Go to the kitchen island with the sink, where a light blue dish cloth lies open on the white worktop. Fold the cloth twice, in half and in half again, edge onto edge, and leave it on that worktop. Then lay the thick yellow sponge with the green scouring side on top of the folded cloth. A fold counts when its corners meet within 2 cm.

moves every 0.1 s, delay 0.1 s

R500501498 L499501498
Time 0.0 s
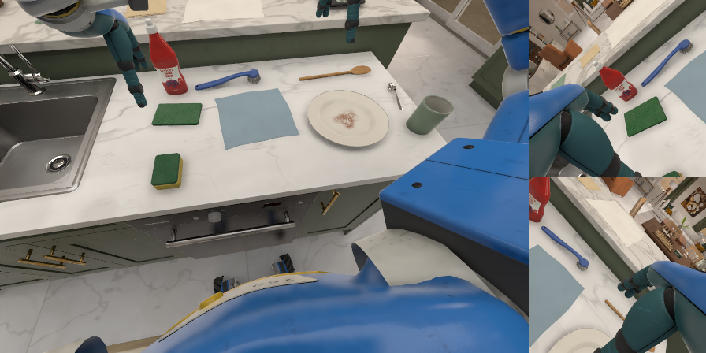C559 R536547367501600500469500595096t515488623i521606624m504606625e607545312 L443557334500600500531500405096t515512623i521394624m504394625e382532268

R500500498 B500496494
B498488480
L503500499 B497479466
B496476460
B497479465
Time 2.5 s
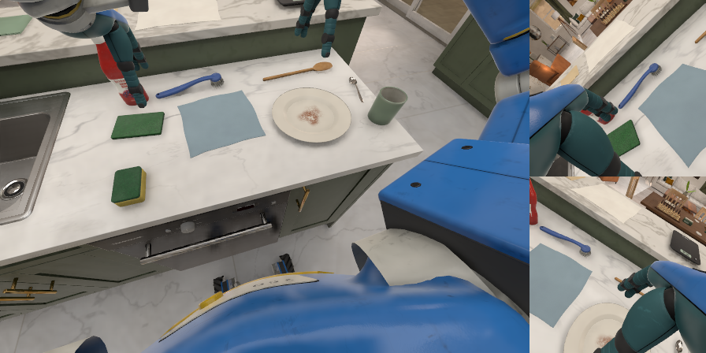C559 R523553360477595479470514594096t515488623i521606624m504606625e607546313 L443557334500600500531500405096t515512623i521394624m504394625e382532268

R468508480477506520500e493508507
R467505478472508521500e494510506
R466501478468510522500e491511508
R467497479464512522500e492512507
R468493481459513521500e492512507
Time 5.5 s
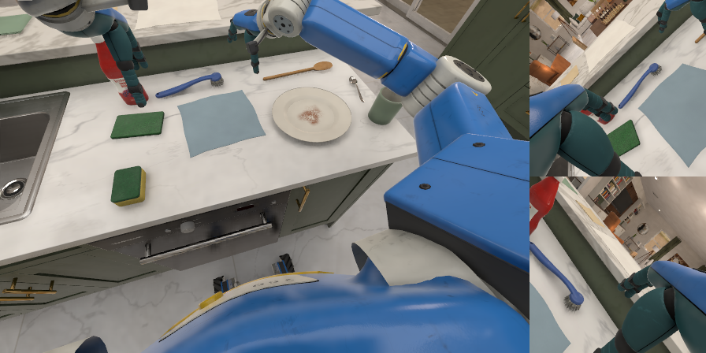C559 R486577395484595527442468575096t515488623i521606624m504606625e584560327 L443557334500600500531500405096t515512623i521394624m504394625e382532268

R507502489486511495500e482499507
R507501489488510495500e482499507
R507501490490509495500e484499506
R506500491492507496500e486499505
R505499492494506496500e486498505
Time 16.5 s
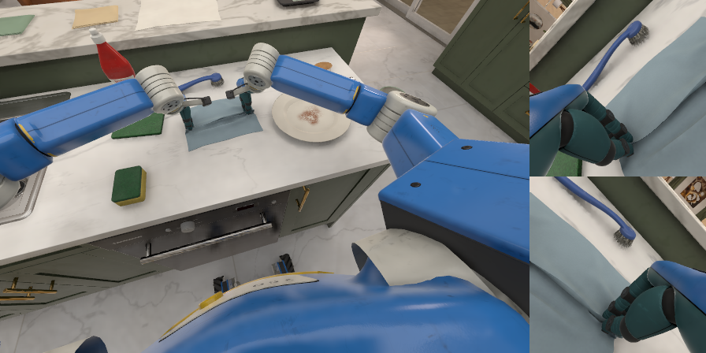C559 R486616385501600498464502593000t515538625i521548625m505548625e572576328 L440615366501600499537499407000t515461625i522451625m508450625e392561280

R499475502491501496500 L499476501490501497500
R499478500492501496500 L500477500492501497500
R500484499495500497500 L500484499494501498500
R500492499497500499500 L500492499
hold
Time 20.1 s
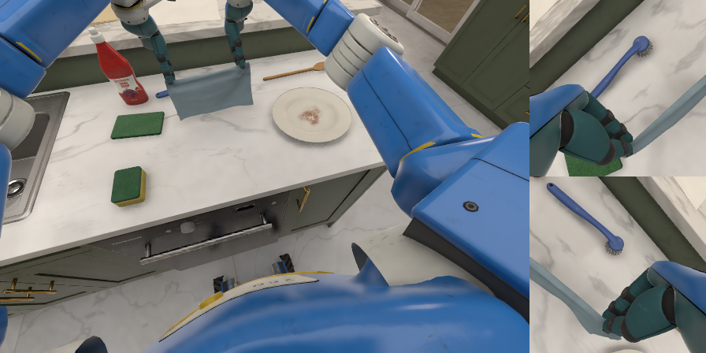C559 R484582391517588456468547583000t514539625i521548625m505548625e543548335 L438582373518588456531453418000t514461625i521451625m508450625e410542293

hold
hold
hold
hold
R500501497505500501500 L500500497504500502500
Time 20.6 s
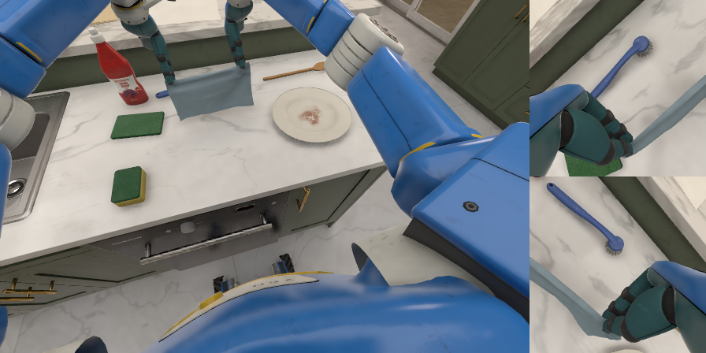C559 R484582391517588456468547583000t514539625i521548625m505548625e543548335 L438582373518588456531453418000t514461625i521451625m508450625e410542293

R501501497509500503500 L501501497509500504500e494500497
R502501496512500505500 L501502496513500505500
R501501495514500506500 L501501496514500505500
R501502495515500506500 L501502496515500506500
R501502496515500506500e519510498 L501502496515500506500
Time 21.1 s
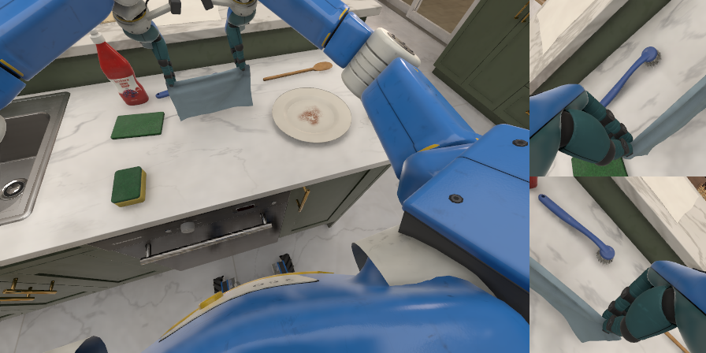C559 R483582391510596475466527590000t514539625i521547625m505548625e553553335 L438582373510596474534472410000t514461625i521451625m508450625e402542289

R501503497514500506500 L501503496514500505500
R502503497514500505500 L501503496514500505500
R502503496514500505500 L501502496514501505500
R501502496514500506500 L501503495514500505500
R501502496512500505500 L502502496513500505500
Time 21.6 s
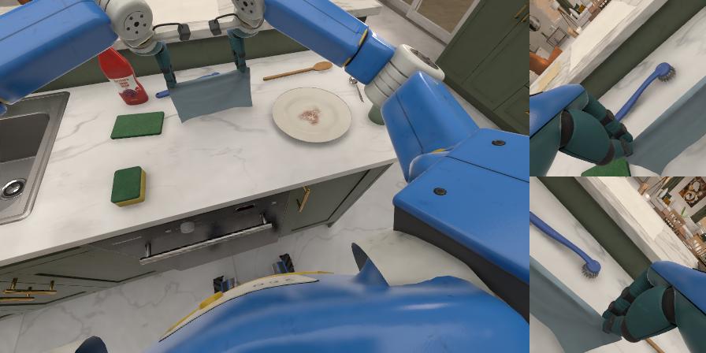C559 R484584391500600502464499593000t514539625i521547625m505548625e566559333 L438583373500600501535501406000t514461625i521451625m508450625e394544283

R501502496510500504500 L501502497510500504500
L501502498505500502500m497511494
R500501498502500501500
R500500499
hold
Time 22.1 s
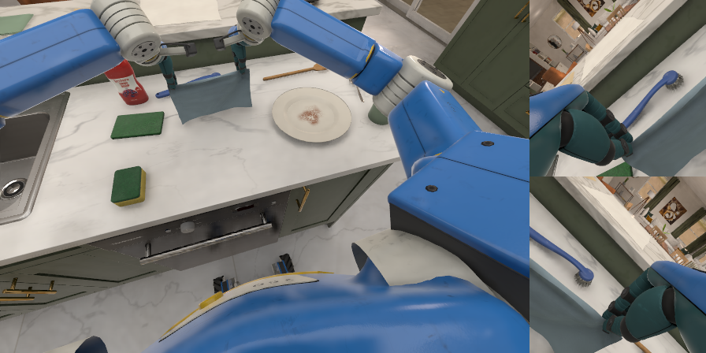C559 R483584391495599514465486593000t514539625i521547625m505548625e571562331 L438584373495599513535514407000t514461625i521451625m508450625e391546280

hold
hold
L500500498501500500500
L500500498
hold
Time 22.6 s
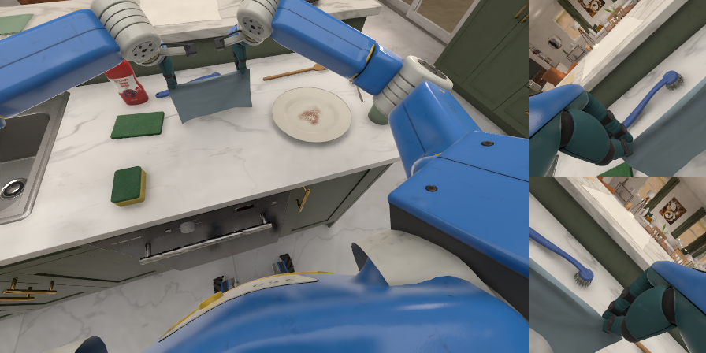C559 R484584391495599513465486593000t514539625i521547625m505548625e571562331 L438584373495599513535514407000t514461625i521451625m508450625e391546280

hold
hold
hold
hold
hold
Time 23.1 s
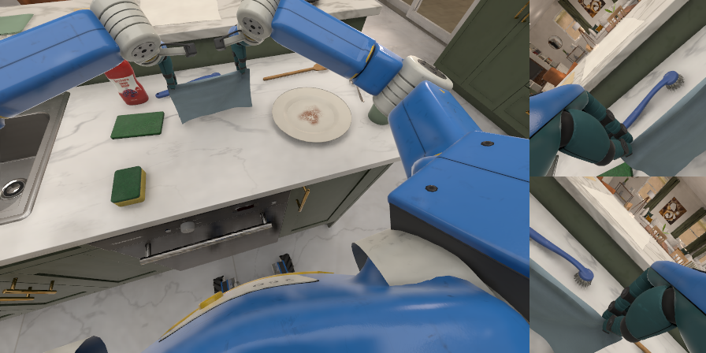C559 R484584391495599513465486593000t514539625i521547625m505548625e571562331 L438584373495599513535514407000t514461625i521451625m508450625e391546280

hold
hold
hold
hold
hold
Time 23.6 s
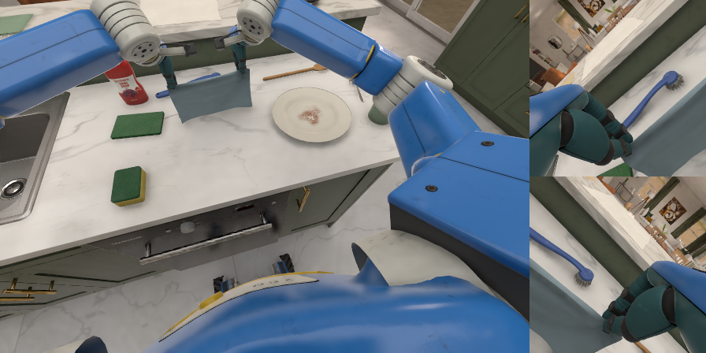C559 R483584391495599513465486593000t514539625i521547625m505548625e571562331 L438584373495599513535514407000t513460624i521451625m509449626e391546280

hold
hold
hold
hold
hold
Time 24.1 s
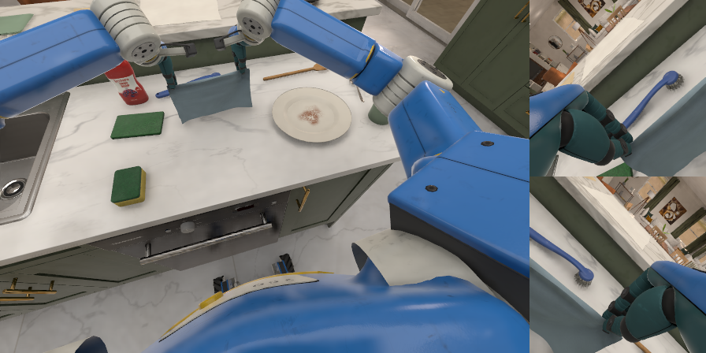C559 R483584391495599513465486593000t514539625i521547625m505548625e571562331 L438584373495599513535514407000t513460624i521451625m509449626e391546280

hold
hold
hold
hold
hold
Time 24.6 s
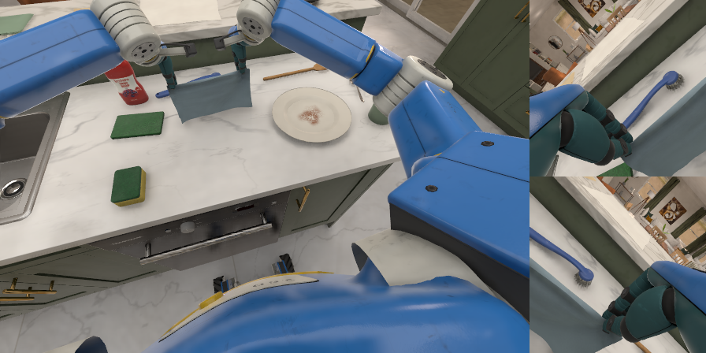C559 R483584391495599513465486593000t514539625i521547625m505548625e571562331 L438584373495599513535514407000t513460624i521451625m509449626e391546280

hold
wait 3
R502507494 L501507494
R504514490 L503514489
R505519486499500500500 L504519485e499508499
R506520485 L505520484
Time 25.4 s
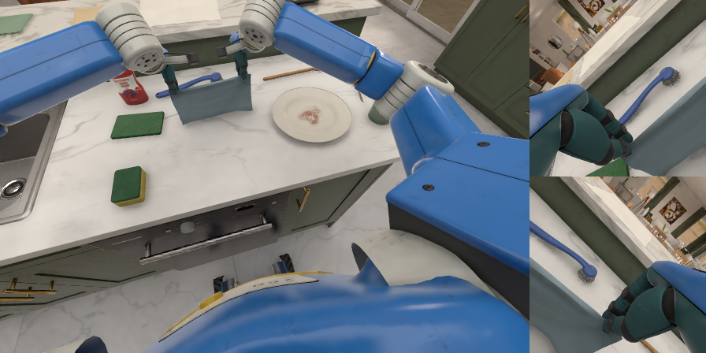C559 R485588388495599513465486593000t514539625i521547625m505548625e573564330 L439588370495599513535514407000t513460624i521451625m509449626e390548279

R507522484498500499500 L506521484498500499500
R507522484496500498500 L506522483496500499500
R506522484495500498500 L505522484495500499500
R506521484495500498500e500505498 L505522484495500498500
R506521484495500498500 L506522484495500497500
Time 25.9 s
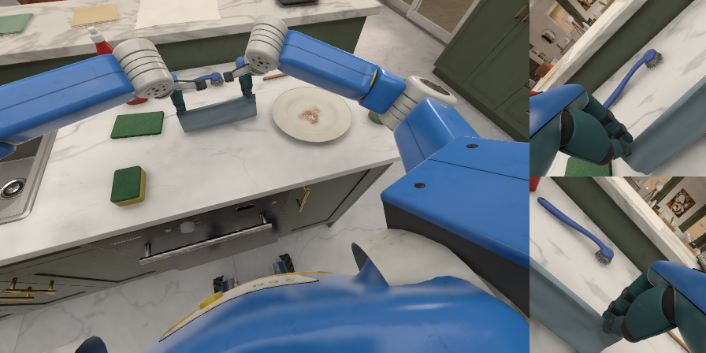C559 R488599380497600507465492593000t514539625i521547625m505548625e577569328 L442599362497600508535509407000t513460624i521451625m509449626e389552278

R506521483494500498500 L506521483494500498500
R507521482494500498500 L506521482494500498500
R506518483495500498500 L506519483494500498500
R505515486495500498500 L504516485495500498500
R504510490 L503511489497500499500
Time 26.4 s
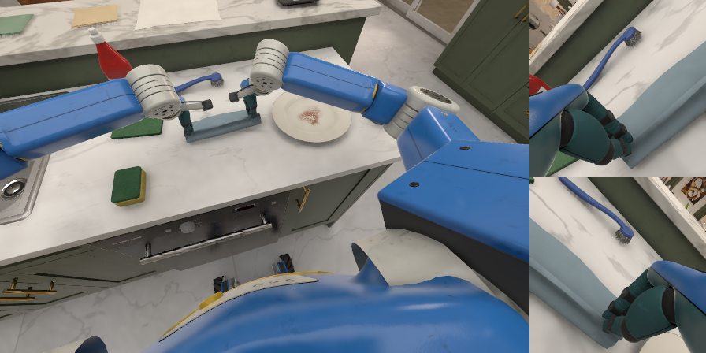C559 R491610372501600497465503594000t514539625i521547625m505548625e580573325 L445610353501600497536497407000t513460624i521451625m509448626e388557276

R502505494498500499500 L501505494
L501502497
hold
hold
hold
R502502495502500501500 L501501496501501500500
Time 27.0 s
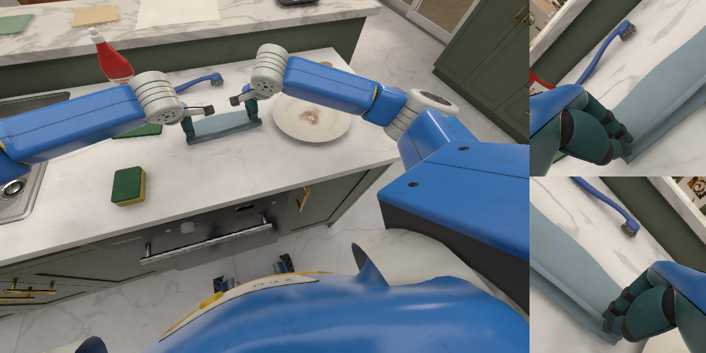C559 R492612370502600494465506593000t514539625i521547625m505548625e580574325 L446612351501600496536496407000t513460624i521451625m509448626e388559276

R503503491504500501500 L502502494503501501500
R505504488505500501500 L503503492504500501500
R505503488505500502500 L503503492504500501500
R504503489504500502500 L503503493503500501500
R502502491503499501500 L502503494502500501500
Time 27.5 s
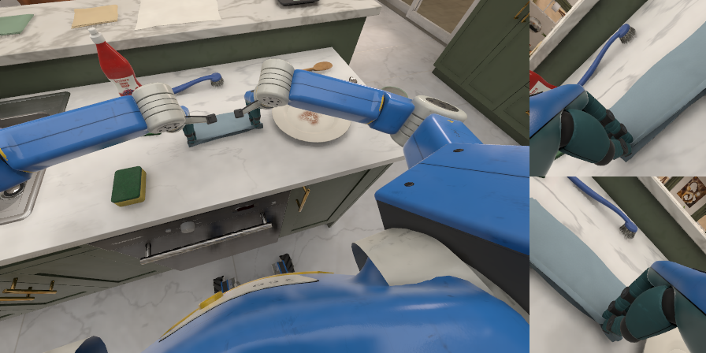C559 R493613366499600502465498594000t514539625i521547625m505548625e584576323 L447613349500600501535501406000t513460624i521451625m509448626e387560275

R501502495 L501502496501500501500
hold
R500501499
L500501498
hold
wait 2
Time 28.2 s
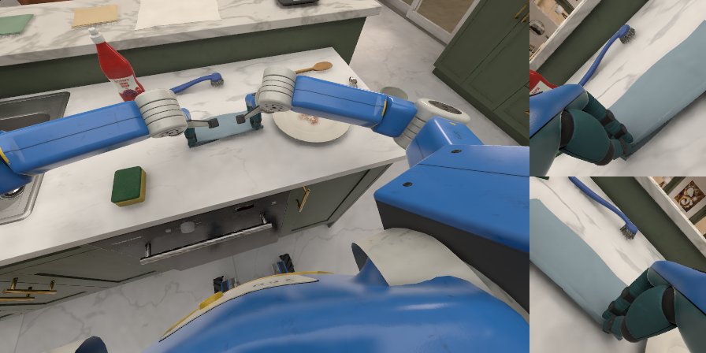C559 R494614364499600503464496593000t514539625i521547625m505548625e586577321 L447614348499600503535503406000t513460624i521451625m509448626e387561274

Rt505535482i497479488m500490494 Lt506467483i497520489m496512493
Rt503515493i499497498m499505499 Lt504486493i499503497m496500497
Rt501487500i500522502m500524502 L500500499t502515500i500479501m498477500
Rt501472500i500533501m501533502 Lt502530501i500470502m501472501
Rt502467500i499532499m501523500 Lt502534501i499473500m500477500
Rt500480500i500518499m501514499 Lt501520500i500482499m500486500
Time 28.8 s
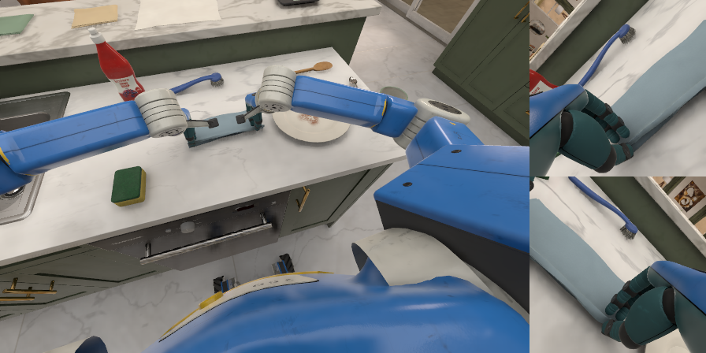C559 R494614364499600503464496593023t515529625i521566627m504569627e586577321 L447614348499600502535503406024t515471624i521434626m504430626e387561274

Rt500493499i500506499 Lt500506499i500493498m500494499
Li500497500m500497500
Rt500501500
hold
R500499498 L500500498
R501499497 L500499497
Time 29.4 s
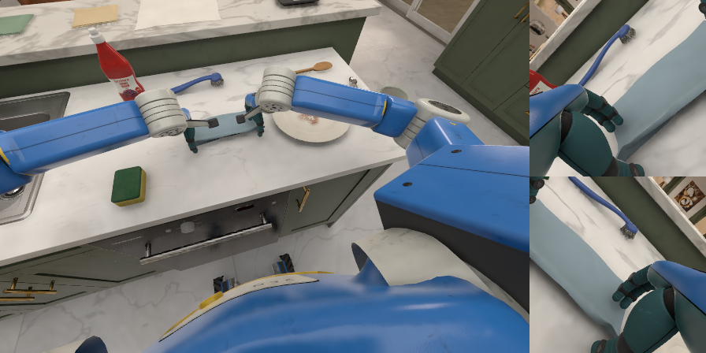C559 R494614364499600503464496593057t515511624i521583625m504583626e586577321 L447614348499600502535503406058t515490624i521417626m504417625e387561274

R501498497 L501498496
R501498496 L501498496
R501496496 L501496497
R501494496 L501494497e502496503
R500490497 L501491497e501492503
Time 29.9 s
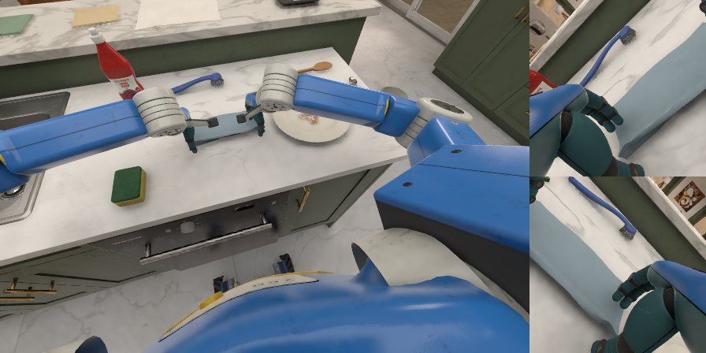C559 R494612363499600504464496593057t515511624i521583625m504583626e587576321 L448612347499600503535503406058t515490624i521417626m504417625e387560274

R500486498 L501487497e500493502
R500484499 L500484498
R500485499 L499485499
R500488500 L500488500
L500494500
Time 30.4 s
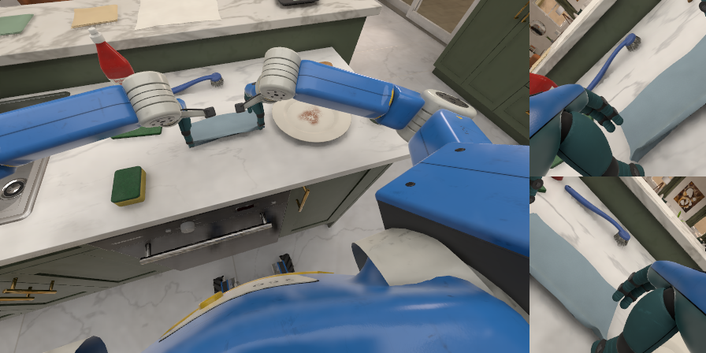C559 R494605363499600504464496593057t515511624i521583625m504583626e586573323 L448605347499600503535503406058t515490624i521417626m504417625e386556275

R500499499
hold
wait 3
R499501498
hold
hold
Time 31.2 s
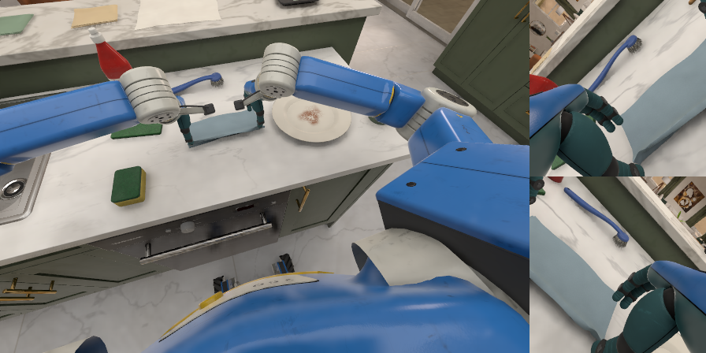C559 R494604363499600503464496593057t515511624i521583625m504583626e586572323 L447604347499600502535503406058t515490624i521417626m504417625e386555275

hold
R499500499500496500500 L501499502500504500500
R498499498500492500500 L501499507500509500500
R496498497500487500500 L501498511500513500500
R495498496500483500500 L501498513500517500500
R494498497500482500500 L501498514500518500500
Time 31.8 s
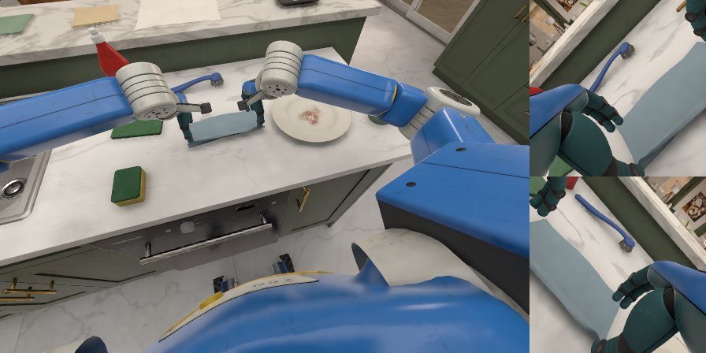C559 R493603363499600503454497588057t515511624i521583625m505583626e587571323 L448603350499600502524502403058t515490624i521417626m504417625e386554274

R494498497499482499500e500495502 L501498515500519500500
R494497496499482499500e498494503 L502498515500519500500
R493497496500482500500e496496503 L502498515500518500500
R493498496500482500500 L502498514500518500500
R493499496499482500500 L502498514499519500500
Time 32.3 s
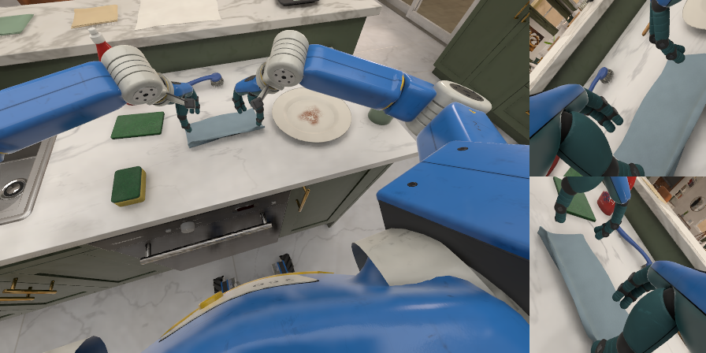C559 R489602362499600502427498568057t515511624i521583625m505583626e589568323 L449602359499600502490501401058t515490624i521417626m504417625e385553274

R493499497499482500500 L503498513499519499500
R493499497500482500500 L503499512500518499500
R493500496500482499500 L504500510501518500500
R492500496499482499500 L505500509500518500500
R491500496499482500500 L507500510500519500500e516503515
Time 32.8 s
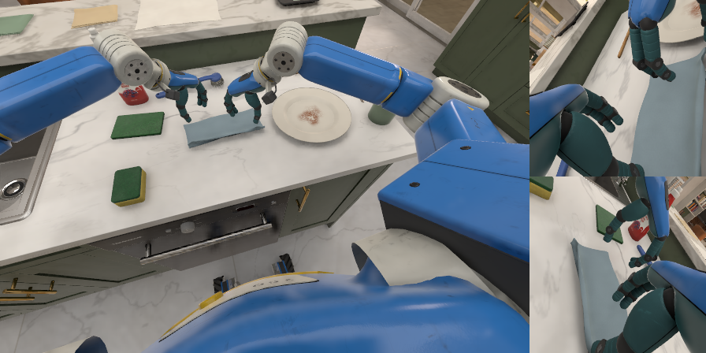C559 R486602360500600501408499540057t515511624i521583625m505583626e587567324 L450601366500600501457501410058t515490624i521417626m504417625e388553277

R491500497500482500500 L508500510500519500500e519505517
R490501496500482500500 L510501509500518500500
R489501496500482500500 L511502507500518500500
R488503495500482500500 L512503504500519500500
R488503496500482500500 L512503503501519500500
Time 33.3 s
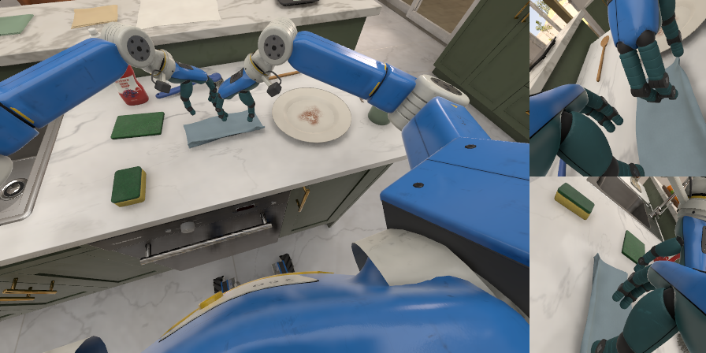C559 R480602359500600500400500507057t515511624i521583625m505583626e580568327 L455602372500600500428500430058t515490624i521417626m504417625e395555283

R489503497500482500500 L512504501501518500500
R489504497500483500500 L511504500500518500500
R488506496500484500500 L511506501500517501500
R488508496501485500500 L511508501500515500500
R490514497501491500500 L510513500500509500500
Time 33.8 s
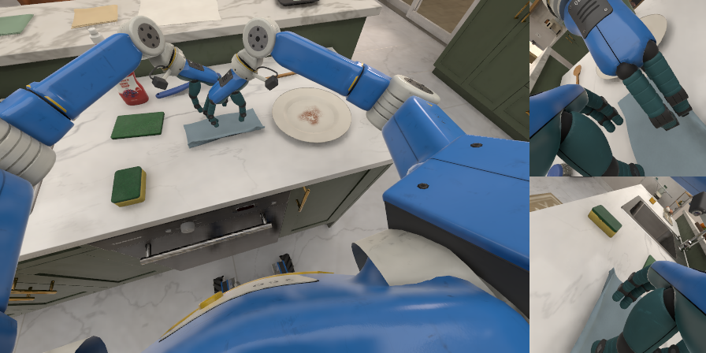C559 R474604358500600500403499474057t515511624i521583625m505583626e569570330 L461604374500600500409500458058t515490624i521417626m504417625e406559290

R492517497 L508517499
R496512497 L504512498
L501504498
R500501498 L500500498501500500500
hold
